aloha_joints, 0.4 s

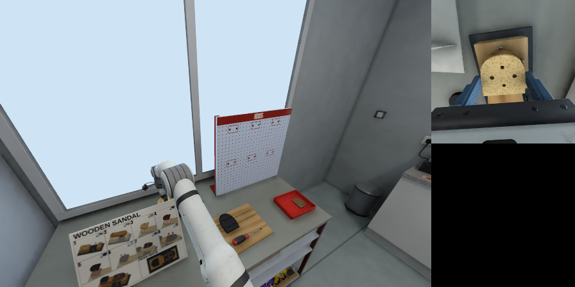R joints -10 61 62 0 58 -90, 750 123 125, 0 0 -100, 98 18 0, 75. Torso joints 560. Base. Camera 8 112 843, 82 -38 -43, -42 -91 0
[-0.177, 1.056, 1.077, -0.001, 1.006, -1.571, 0.68, 0.560, 0.000, 0.000, 0.000]

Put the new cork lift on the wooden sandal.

[-0.177, 1.073, 1.074, -0.001, 0.993, -1.570, 0.59, 0.560, 0.000, 0.000, 0.000]
